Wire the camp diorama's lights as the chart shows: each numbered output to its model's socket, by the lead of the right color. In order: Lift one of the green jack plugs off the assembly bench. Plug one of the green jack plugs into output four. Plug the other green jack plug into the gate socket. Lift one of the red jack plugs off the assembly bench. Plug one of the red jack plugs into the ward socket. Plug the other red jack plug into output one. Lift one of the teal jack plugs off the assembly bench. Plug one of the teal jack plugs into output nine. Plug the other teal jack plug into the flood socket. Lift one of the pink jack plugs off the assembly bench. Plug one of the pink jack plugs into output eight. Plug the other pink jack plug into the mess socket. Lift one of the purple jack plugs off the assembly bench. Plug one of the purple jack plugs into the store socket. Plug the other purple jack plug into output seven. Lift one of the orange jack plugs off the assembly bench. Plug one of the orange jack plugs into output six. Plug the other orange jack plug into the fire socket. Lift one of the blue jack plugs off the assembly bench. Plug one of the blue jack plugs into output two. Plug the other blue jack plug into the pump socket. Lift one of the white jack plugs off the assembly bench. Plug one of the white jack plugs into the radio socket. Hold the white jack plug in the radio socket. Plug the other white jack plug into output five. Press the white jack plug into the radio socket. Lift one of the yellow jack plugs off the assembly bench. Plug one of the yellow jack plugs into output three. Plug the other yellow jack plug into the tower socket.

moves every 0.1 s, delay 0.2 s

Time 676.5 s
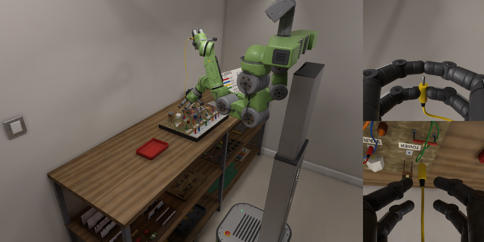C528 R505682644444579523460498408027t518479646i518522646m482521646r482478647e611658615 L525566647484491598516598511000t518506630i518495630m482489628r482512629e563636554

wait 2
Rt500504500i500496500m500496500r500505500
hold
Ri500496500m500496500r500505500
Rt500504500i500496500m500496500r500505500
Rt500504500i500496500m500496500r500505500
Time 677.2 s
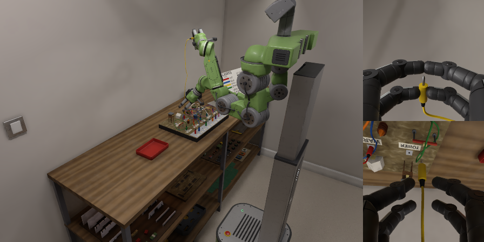C528 R505682644444579523460498408020t518482646i518519646m482518646r482482647e611658615 L525566647484491598516598511000t518506630i518495630m482489628r482512629e563636554

Ri500496500m500496500r500505500
Rt500504500i500496500m500495500r500505500
Rt500504500i500496500m500496500r500505500
Ri500496500m500495500r500505500
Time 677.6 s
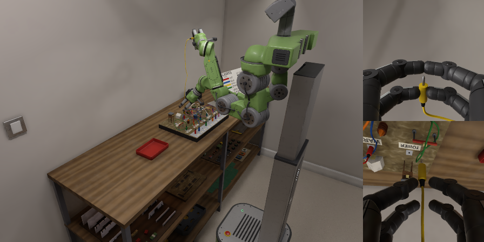C528 R505682644444579523460498408012t518486646i518514646m482514646r482487647e611658615 L525566647484491598516598511000t518506630i518495630m482489628r482512629e563636554

Rt500504500i500495500m500495500r500505500
Rt500504501i500495500m500495500r500505500
Rt500499500i500500499m500495500
Rt500501499i500497499m500498499r500502499
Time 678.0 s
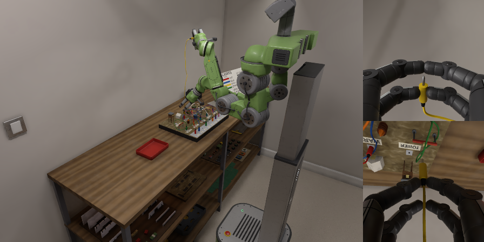C528 R505682644444579523460498408004t518490646i518511647m482509647r482493647e611658615 L525566647484491598516598511000t518506630i518495630m482489628r482512629e563636554

Rt500505497i500492496m500494496r500507496
Rt500509496i500487495m500489494r500512493
Rt500510496i500486494m500488494r500513493
hold
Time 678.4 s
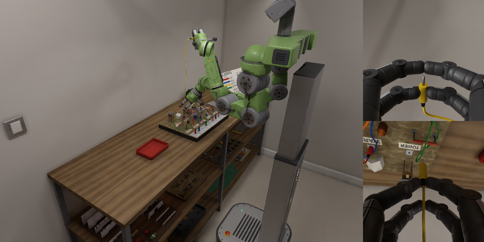C528 R505682644444579523460498408003t518491646i518509646m482507646r482495646e611658615 L525566647484491598516598511000t518506630i518495630m482489628r482512629e563636554

hold
hold
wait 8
R512503498500501500500e499499500 L497521504498504507500e494515501
R522507496501502500500 L492543508497507514500
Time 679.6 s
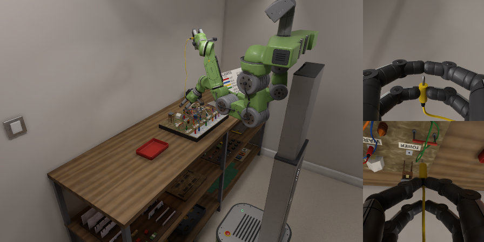C528 R505682644444579523460498408001t518491646i518509646m482507646r482496646e611658615 L525566647484491598516598511000t518506630i518495630m482489628r482512629e563636554

R527506496501503501500 L489551508496507517500
R527501497500504501500 L488550506496506518500
R527498498499506500500 L488551504495506518500
R527496500499507500500 L488552503495506518500
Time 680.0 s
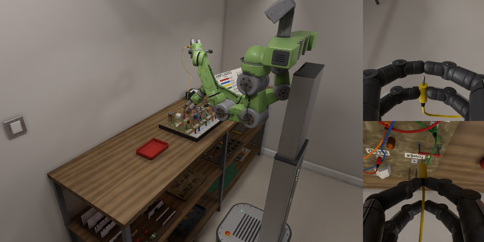C528 R513684643444579525457499410001t518491646i518509646m482507646r482496646e618660613 L521583650493494600497600506000t518506630i518495630m482489628r482512629e561644552

R527499501499507500500 L488552502494507518500
R526502500499507499500 L488553502493507519500
R525507499499506498500 L490552500492508520500
R524511499499505498500 L493551498492509520500
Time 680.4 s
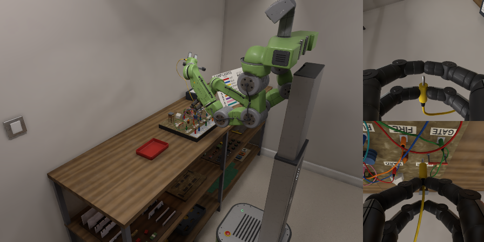C528 R525683644446579529449497414001t518491646i518509646m482507646r482496646e628661612 L516606652503502600471596499000t518506630i518495630m482489628r482512629e560652550

R522515499500504497500 L494551496492510521500
R519519499501503497500 L495551494492510521500
R514522498500502498500 L497550492493511521500
R510524498500501499500 L500551491494513521500
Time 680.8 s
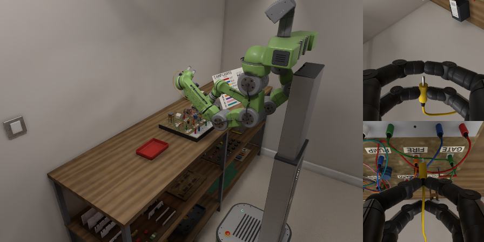C528 R534689643451581532443498418001t518491646i518509646m482507646r482496646e636663610 L512629651514516598443582495000t518506630i518495630m482489628r482512629e558656549

R505523499 L502549489495514520500
R502521499 L503549486495514520500
R501515499 L505549483496515520500
R500510500 L508548482498516519500
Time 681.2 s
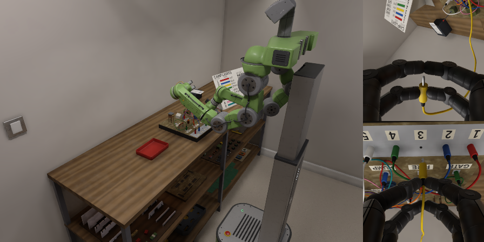C528 R538698643453582533442499419001t518491646i518509646m482507646r482496646e641665609 L512649647524528593423563501000t518506630i518495630m482489628r482512629e556659548

R501509500 L510547479499517518500
R501508499 L510543479500516516500
L507526487500510510500
R501501500 L503509496
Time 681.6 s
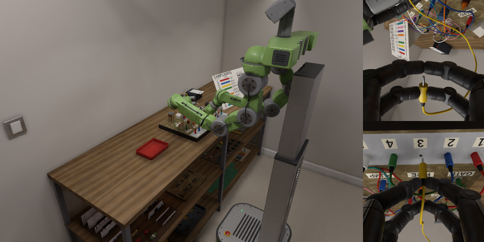C528 R538704643453582533442499419001t518491646i518509646m482507646r482496646e642666609 L516673638536540584410537522000t518506630i518495630m482489628r482512629e557663546

hold
hold
hold
R501499499
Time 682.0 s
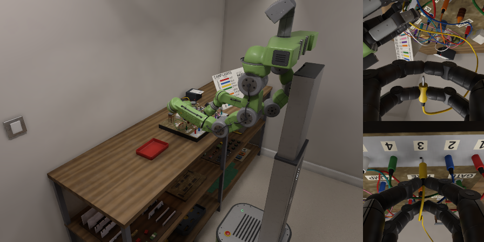C528 R538705643453582533442499419001t518491646i518509646m482507646r482496646e642666609 L517678636539542582409531527000t518506630i518495630m482489628r482511629e557664545

L501499499
hold
R501500500501500501500
R502500501502500502500
R502501501502499502500
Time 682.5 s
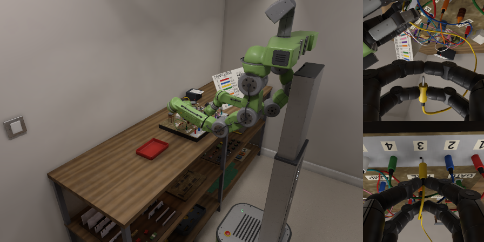C528 R538705643453582533442499419001t518491646i518509646m482507646r482496646e642666609 L517677636539543582409532527000t518506630i518495630m482489628r482511629e557664545

R502501501
R500502501
R498503501
R498504502
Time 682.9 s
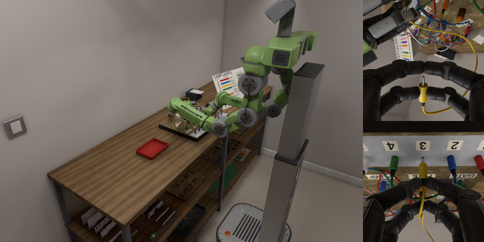C528 R538705644451580535442500418001t518491646i518509646m482507646r482496646e644666608 L517677636539543582409532527000t518506630i518495630m482488628r482511629e557664545

R500505501
R501505499
hold
hold
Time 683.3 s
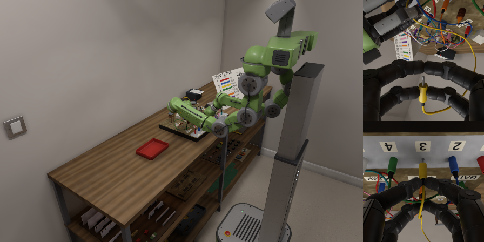C528 R537708644451580535442500418001t518491646i518509646m482507646r482496646e643667608 L517677636539543582409532527000t518506630i518495630m482488628r482511629e557664545

hold
R501500500
R501501500
R500503500
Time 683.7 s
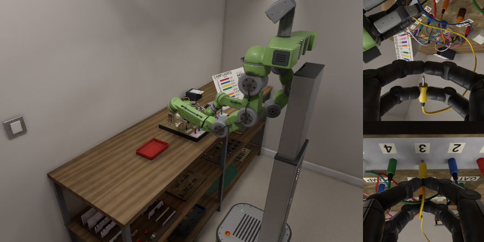C528 R537708644451580535442500418001t518491646i518509646m482507646r482496646e643667608 L517677636539543582409532527000t518506630i518495630m482488628r482511629e557664545

R500505500
R501507500
R501508500
R501510500
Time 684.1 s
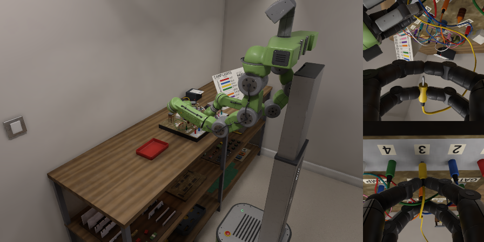C528 R537709644451580535442500418001t518491646i518509646m482507646r482496646e643667608 L517677636539543582409532527000t518506630i518495630m482488628r482511629e557664545

R502510500
hold
hold
hold
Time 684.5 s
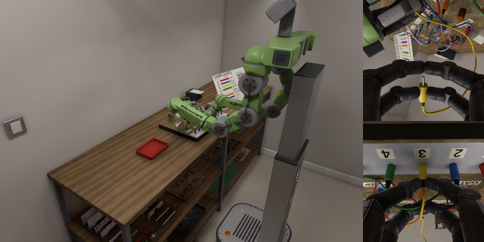C528 R537711644450580535442500418001t518491646i518509646m482507646r482496646e643668608 L517677636539543582409532527000t518506630i518495630m482488628r482511629e557664545

hold
R501503499t501508497i500488495m500489495r500511495
R502501499t501498499i500498498m500500498r500500498
R503499499t501480501i500519501m500520502r500478502
R504496498t500471501i500533501m500533501r500465501
R507493495t500471501i500534501m500536501r500465501
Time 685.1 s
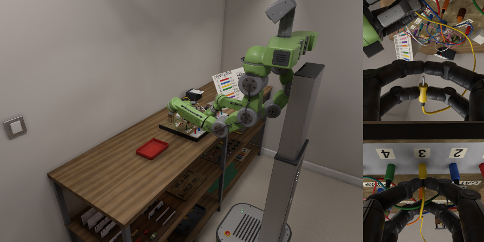C528 R537711644451580535442500418002t518491646i518509646m482507645r482495646e643668608 L517677636539543582409532527000t518506630i518495630m482488628r482511629e557664545

R510491493t500482500i500521500m500529499
R512489491t500492499m500514499 L502499499
R514488490
R514487490m500501500
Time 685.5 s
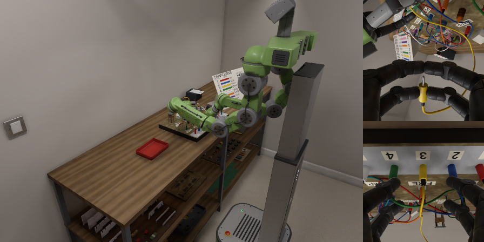C528 R539708643451580535442500418065t518460647i518541647m482541647r482461647e646667608 L517677636539543582409532527000t518506630i518495630m482488628r482511629e557664545

R513483490m500498500
R511472492m500497500
R510462497500501500500
R507458507498504499500
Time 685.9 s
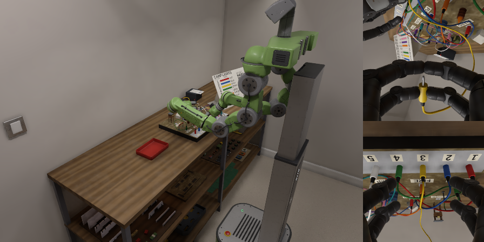C528 R545702638451580535442500418070t518457646i518543647m482546646r482457646e651665608 L517677636539543582409532527000t518506630i518495630m482488628r482511629e557664545

R504457518497506498500
R499458527495508499500e470491503
R493459532493509500500e463491508
R488458529492507502500
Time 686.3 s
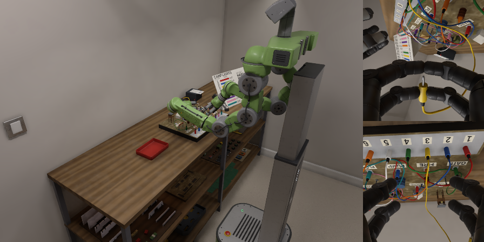C528 R548688640452581535440499420070t518457646i518543647m482544646r482457646e649661608 L517677636539543582409532527000t518506630i518495630m482488628r482511629e557664545

R485455523492504503500
R482453514492500503500
R478452506491498504500
R474460495488495502500e462474519
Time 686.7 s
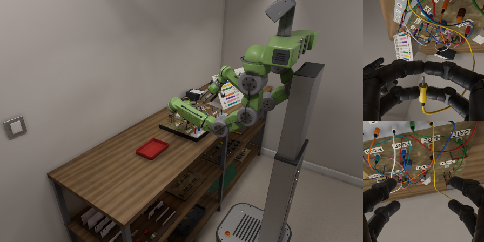C528 R543668653454584530431488428070t518457646i518543647m482544646r482457646e634655612 L517678636539543582409532527000t518506630i518495630m482488628r482511629e557664545

R470471485485492499500e461473519 Le499499500
R470488477483491494500e463475517 Le499501501
R474507472482492490500
R480524469482494488500
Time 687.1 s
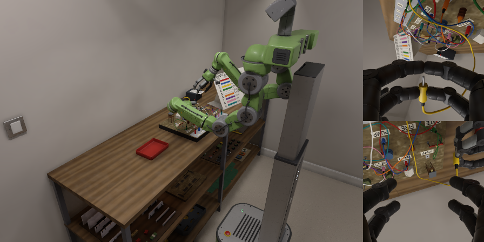C528 R532651651451587511437474427070t518457646i518543647m482544646r482457646e618644620 L517677636539543582409531527000t518506630i518495630m482488628r482511629e558663545

R487532470484495488500
R495523480490497493500
R500508492
hold
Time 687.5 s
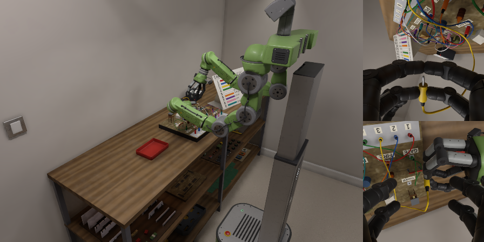C528 R523659638468593484439467428070t518457646i518543647m482544646r482457646e607636623 L517678636539543582409532527000t518506630i518495630m482488628r482511629e558664545

hold
hold
R501500500
R501500500
